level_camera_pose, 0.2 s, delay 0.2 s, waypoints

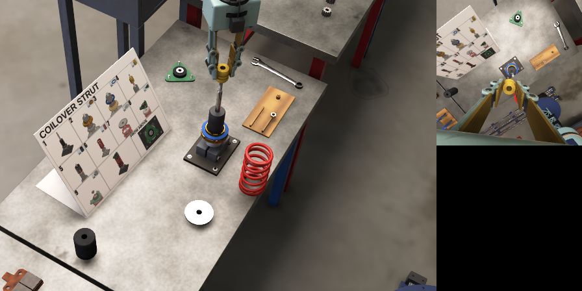R 113 1136 1197, -1 100 -1, 95 1 31, 36. Camera 1520, 7 77 63, 100 -9 0
R528784549499600499595501531036

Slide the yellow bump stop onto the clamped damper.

R529790555500600500595500530023
